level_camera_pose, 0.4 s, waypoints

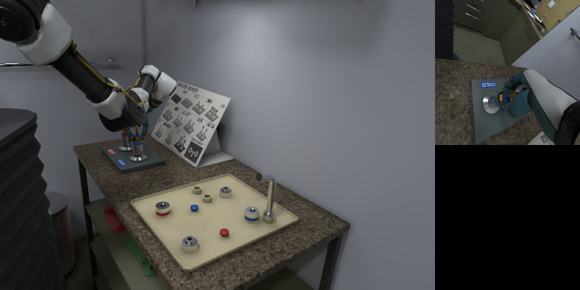R -286 394 1092, 0 100 0, -100 0 4, 22, tips 15 27 125, 24 63 126, 6 65 125, -10 40 66, -21 39 59. Base. Camera 512, 2 36 93, 100 -5 0
R428599523500600500400500504022t500500500i500500500m500500500r500500500l500500500 B500500500

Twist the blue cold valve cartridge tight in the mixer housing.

R428598523500600500417500557005t503524492i498487496m499488495r500500495l501501495
